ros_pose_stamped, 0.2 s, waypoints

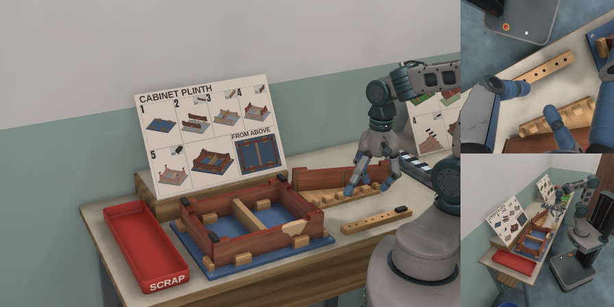R 196 -268 124, -2 1 -100, 87 -49 -2, 34, tips 0 -27 157, 124 0 138, 0 26 157, -124 0 138. Base. Camera 140 1167 885, 28 -85 -44, -95 -31 -1
pose: {position: {x: 0.1957, y: -0.2680, z: 0.1245}, orientation: {x: -0.864, y: -0.503, z: 0.004, w: 0.008}}
gripper: {position: 0.0337}
thumb: {thumb_x: 0.0000, thumb_y: -0.0266, thumb_z: 0.1574}
index: {index_x: 0.1237, index_y: 0.0000, index_z: 0.1384}
middle: {middle_x: 0.0000, middle_y: 0.0261, middle_z: 0.1573}
ring: {ring_x: -0.1239, ring_y: 0.0000, ring_z: 0.1382}
base: {forward: 0.0000, left: 0.0000, turn_left: 0.000}

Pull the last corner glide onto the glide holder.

pose: {position: {x: 0.2460, y: -0.2236, z: 0.1244}, orientation: {x: -0.814, y: -0.580, z: 0.001, w: 0.009}}
gripper: {position: 0.0335}
thumb: {thumb_x: 0.0000, thumb_y: -0.0273, thumb_z: 0.1574}
index: {index_x: 0.1238, index_y: 0.0000, index_z: 0.1382}
middle: {middle_x: 0.0000, middle_y: 0.0260, middle_z: 0.1573}
ring: {ring_x: -0.1231, ring_y: 0.0000, ring_z: 0.1388}
base: {forward: 0.0002, left: 0.0000, turn_left: 0.000}
